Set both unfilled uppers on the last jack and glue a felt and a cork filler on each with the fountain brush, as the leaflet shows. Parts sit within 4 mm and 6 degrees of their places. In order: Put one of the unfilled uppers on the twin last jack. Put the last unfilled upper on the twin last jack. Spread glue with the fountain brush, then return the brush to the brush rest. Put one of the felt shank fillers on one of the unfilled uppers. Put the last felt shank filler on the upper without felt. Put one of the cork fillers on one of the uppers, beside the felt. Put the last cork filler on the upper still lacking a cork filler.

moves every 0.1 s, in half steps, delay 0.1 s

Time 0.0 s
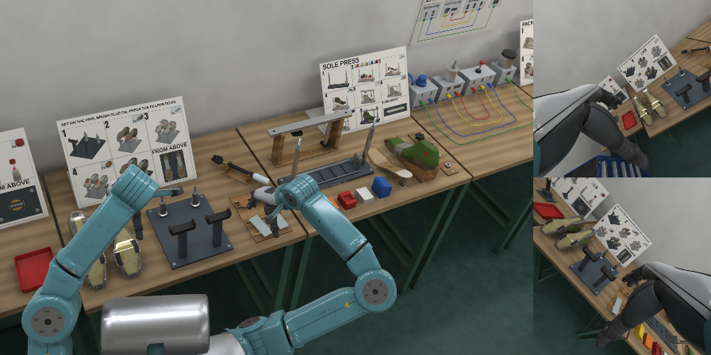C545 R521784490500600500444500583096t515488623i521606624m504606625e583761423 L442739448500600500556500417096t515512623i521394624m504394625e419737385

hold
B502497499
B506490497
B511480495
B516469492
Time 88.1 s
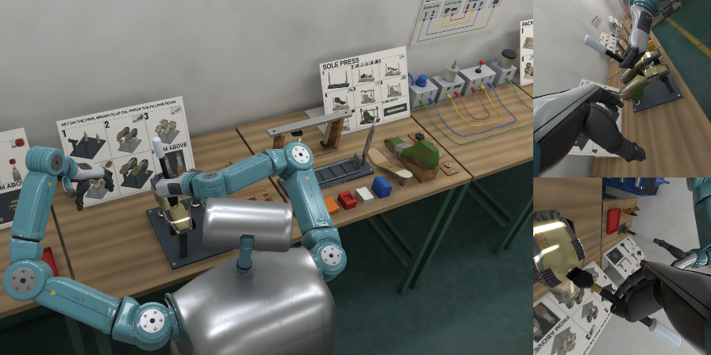C545 R451789529477542588406515468009t515534624i521558625m504557626e542772537 L406788505500600500438500422085t515503625i521403625m504403625e385782432

R498486504
R500482500
R498480502i499487495
R490486516498500500500
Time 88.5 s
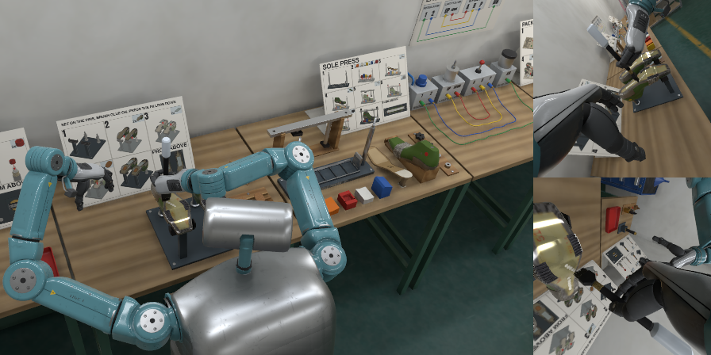C545 R451787530477542588406515468008t519534624i521560626m504555625e542772536 L406788505500600500438500422085t515503625i521403625m504403625e385782432

R483494532496500498500t501515495
R481502540494500498500e502504502
R479506540494500498500
R479506540496500498500
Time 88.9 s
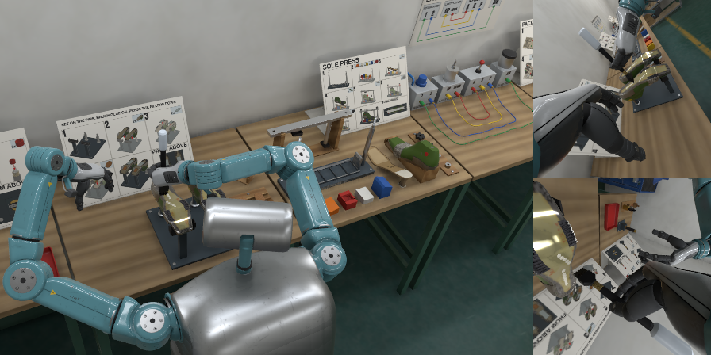C545 R448786535477545587406515468008t519534624i521559626m504555625e542772537 L406788505500600500438500422085t515503625i521403625m504403625e385782432

R481508536496500496500
R488506522
hold
Rt500515495
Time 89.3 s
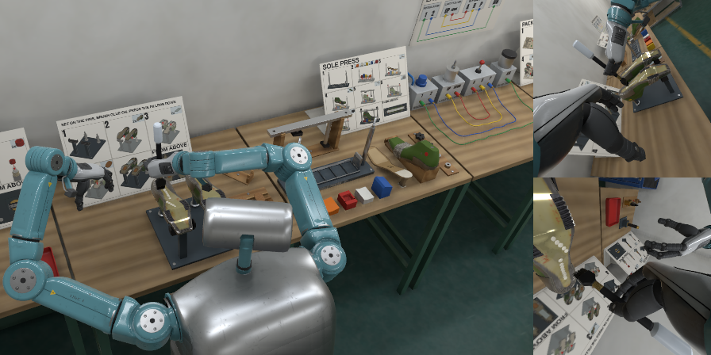C545 R444787543479548585407516468008t518534624i521559626m504555625e541774537 L406788506500600500438500422085t515503625i521403625m504403625e385782432

hold
hold
R504498494498500500500
R510496486498498498500
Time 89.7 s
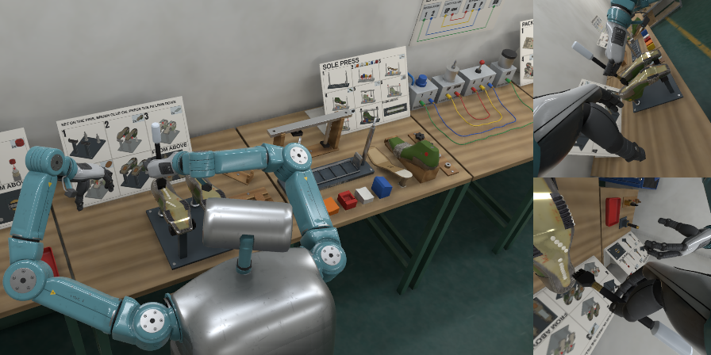C545 R444787543478548585407516468008t517534624i521559626m504555625e541774537 L406788505500600500438500422085t515503625i521403625m504403625e385782432

R514492478496498498500
R513492474496500498500
R515492472496500496500
R517492470496498494500
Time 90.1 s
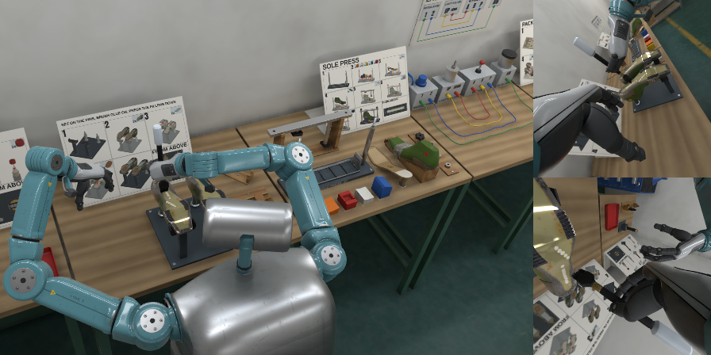C545 R447786538478550584407516467008t517534624i521559626m504555625e541772537 L406788505500600500438500422085t515503625i521403625m504403625e385782432

R519494470496498496500t500515495
R519494468494498496500
R521496466494500496500
R521500464494500494500
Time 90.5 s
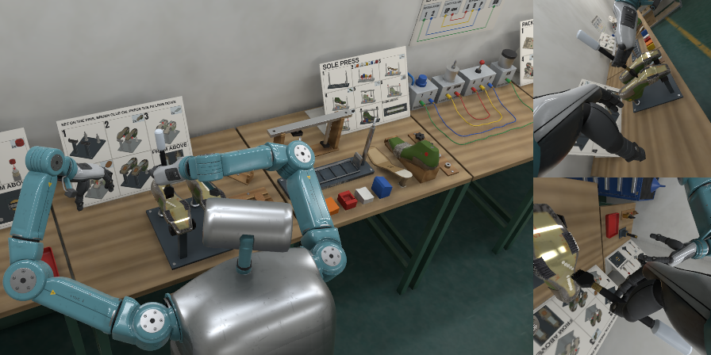C545 R451785531479553582408518465008t517534624i521559625m504555626e542770536 L406788505500600500438500422085t515503625i521403625m504403625e385782432

R519502466494498494500
R517504468496498496500
R515504472496500496500
R513504474496500496500
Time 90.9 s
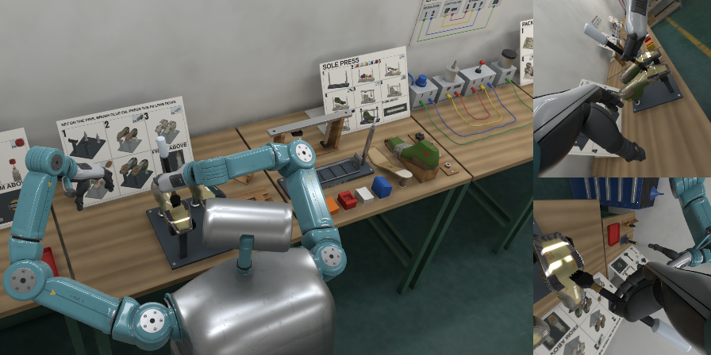C545 R455785524480557579409519463008t516534624i521559625m504556626e542768535 L406788505500600500438500422085t515503625i521403625m504403625e385782432

R512502478496498498500e502490496
R510502482
R506502490498500498500
R502502496
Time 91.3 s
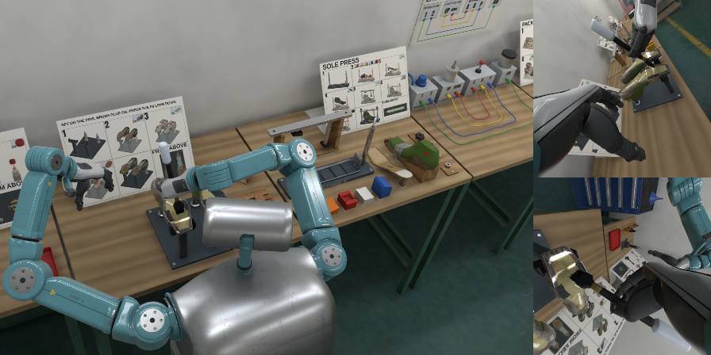C545 R457786519480559578410520462008t516534624i521559625m504556626e543767534 L406788505500600500438500422085t515503625i521403625m504403625e385782432

hold
Rt500514495
hold
hold
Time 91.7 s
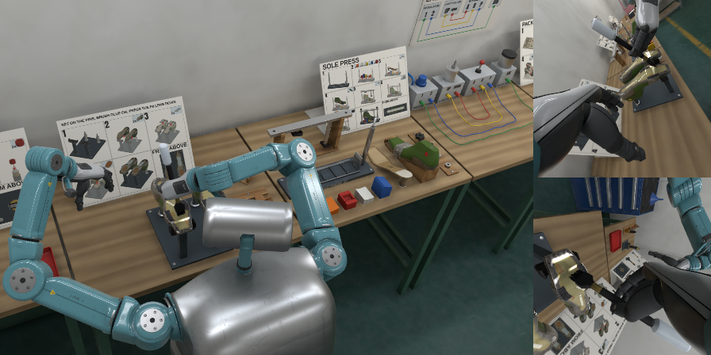C545 R458786518481560578410521462008t516534624i521559625m504556626e542766534 L406788505500600500438500422085t515503625i521403625m504403625e385782432

R502504502500500504500
R504508502500502506500
R506510502498502506500
R508510500498502506500
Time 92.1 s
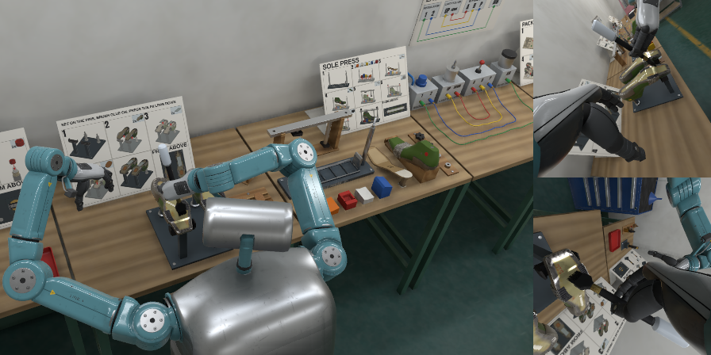C545 R458787519480560578409519462008t515534624i521559625m504556626e543767535 L406788505500600500438500422085t515503625i521403625m504403625e385782432

R508508500500502508500
R506508500500502508500
R504510502498504506500
R504510502498504506500
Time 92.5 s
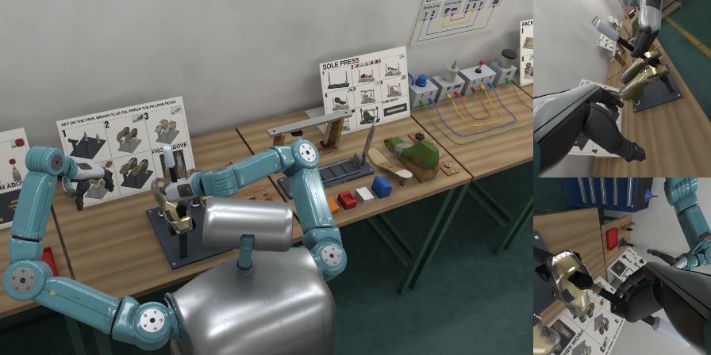C545 R460789519478559578408513464008t515534624i521559625m504556626e545769537 L406788505500600500438500422085t515503625i521403625m504403625e385782432

R502504504
R498498508
R496498510
R494498510
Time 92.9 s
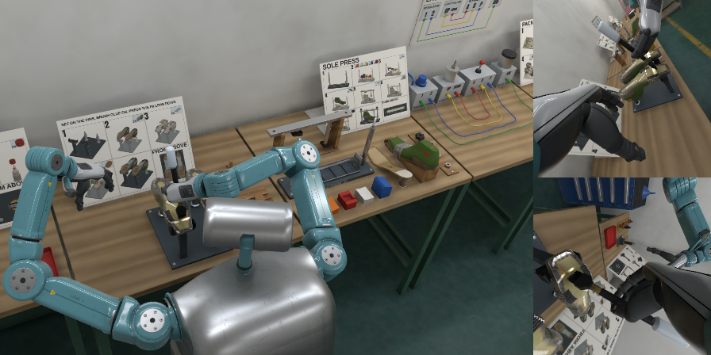C545 R460790520478559578407510465008t515534624i521559625m504556626e546771537 L406788505500600500438500422085t515503625i521403625m504403625e385782432

R494498512
R494498512
R494498510
R494498510
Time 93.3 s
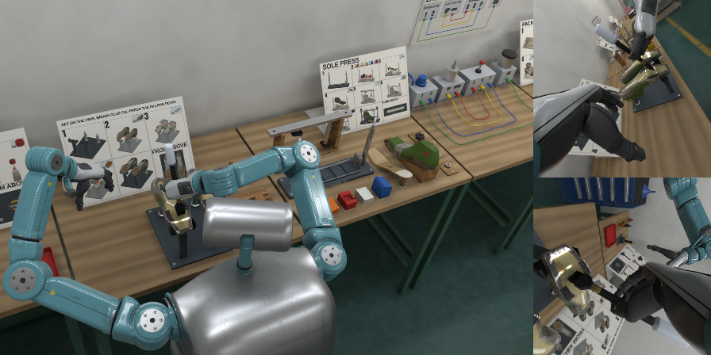C545 R459789522478559578407511465008t515534624i521559625m504556626e546771538 L406788505500600500438500422085t515503625i521403625m504403625e385782432

R494498510
R494496510
R494496510
R496498510
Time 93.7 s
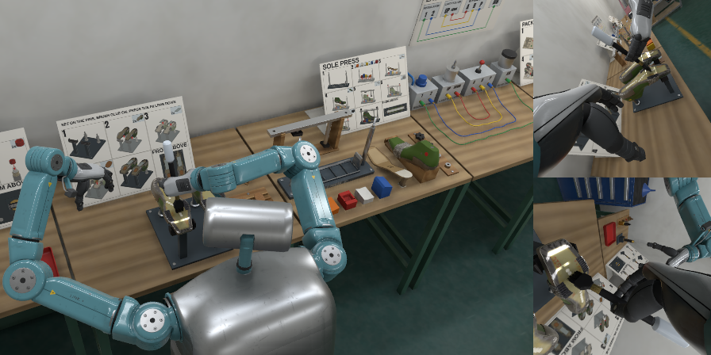C545 R457789524478559578407511465008t515534624i521559625m504556626e546772538 L406788505500600500438500422085t515503625i521403625m504403625e385782432

hold
hold
hold
R498500502498504504500
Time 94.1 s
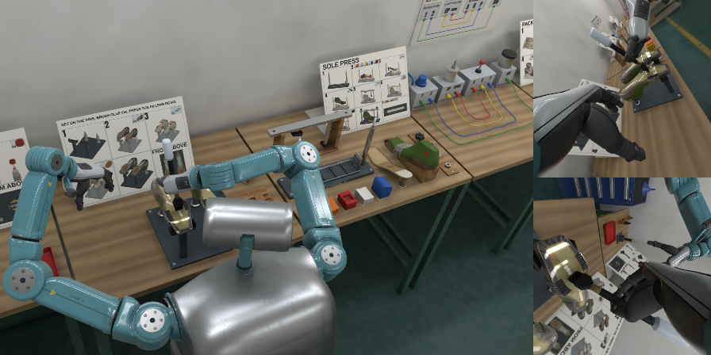C545 R457789526478559578407511465008t515534624i521559625m504556626e546772538 L406788505500600500438500422085t515503625i521403625m504403625e385782432

R498502504496506508500
R494502502
R492500498500502502500
R490502492
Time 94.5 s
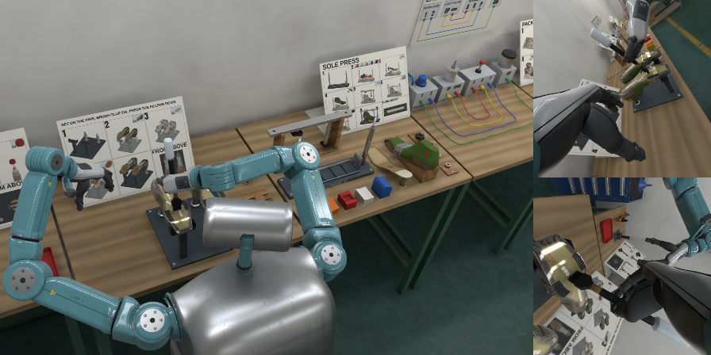C545 R456789526478559577406507468008t515534624i521559625m504556626e546773538 L406788505500600500438500422085t515503625i521403625m504403625e385782432

R492502490
R498502490
R502502490
R506502488
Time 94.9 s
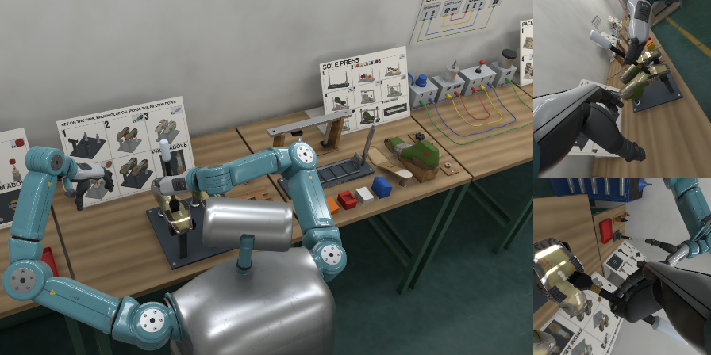C545 R455790525478559577406507468008t515534624i521558625m504556626e544773538 L406788505500600500438500422085t515503625i521403625m504403625e385782432

R506502488
R506502488
R506502488
R506502488
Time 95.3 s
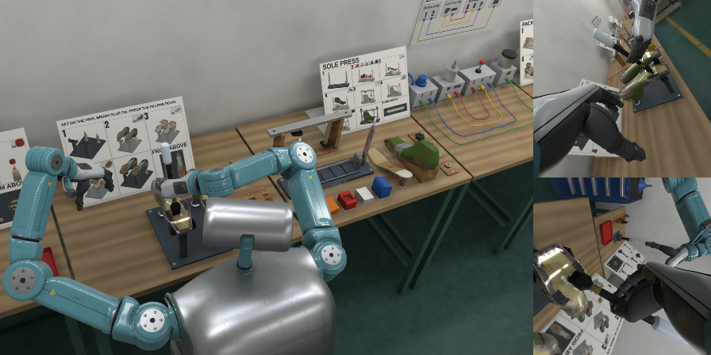C545 R456790522478559577406507468008t515534624i521558625m504556626e544772537 L406788505500600500438500422085t515503625i521403625m504403625e385782432

R506502488
R508502490
R510502494
R512502496
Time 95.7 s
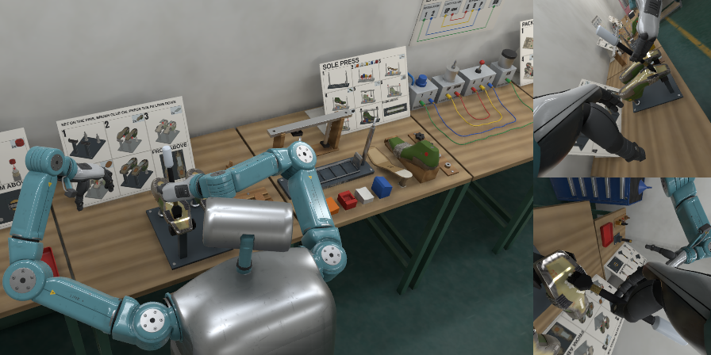C545 R457791520478559578406507468008t515534624i521558625m504556626e544772537 L406788505500600500438500422085t515503625i521403625m504403625e385782432

R512500498t502514496
R510498504
R510498508
R508498508
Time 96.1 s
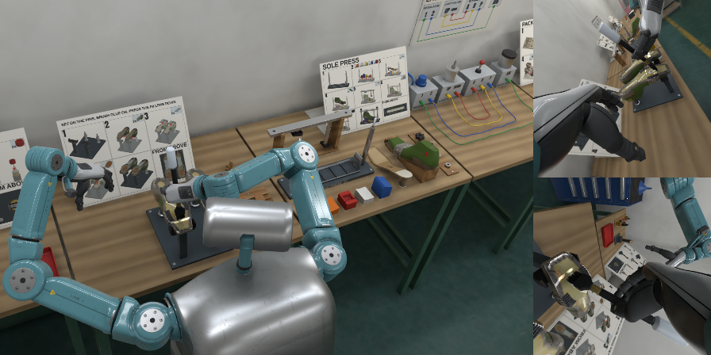C545 R460791519478559578405507468008t515534624i521558625m504556626e545772538 L406788505500600500438500422085t515503625i521403625m504403625e385782432

R504498508e512496502
R496498504
R490498502
R488500502
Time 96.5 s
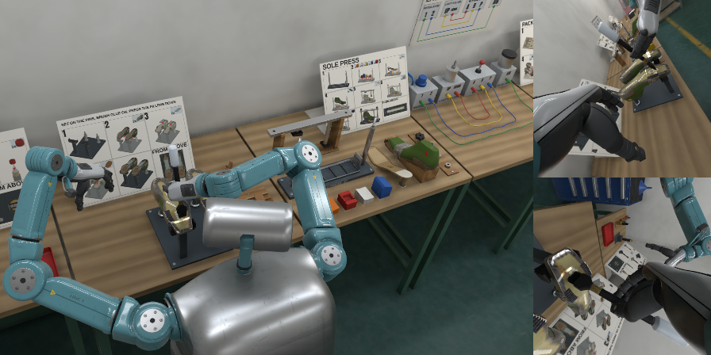C545 R460790521478559577406507468008t515534624i521558625m504556626e547771538 L406788505500600500438500422085t515503625i521403625m504403625e385782432

R490500504
R492498506
R492496508
R492498510
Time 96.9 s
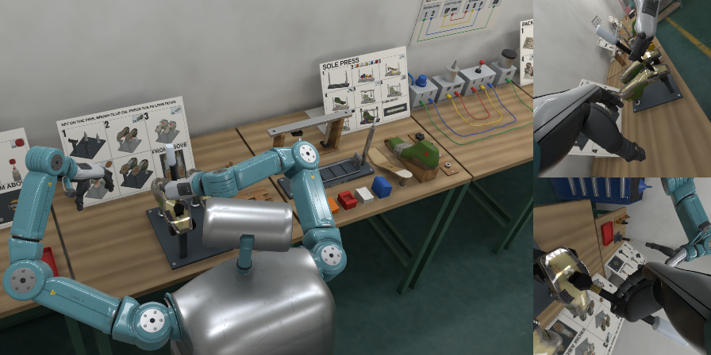C545 R458790522478559577405507468008t515534624i521558625m504556626e546772538 L406788505500600500438500422085t515503625i521403625m504403625e385782432

R494498512
R494498512
R494496510
R496492506
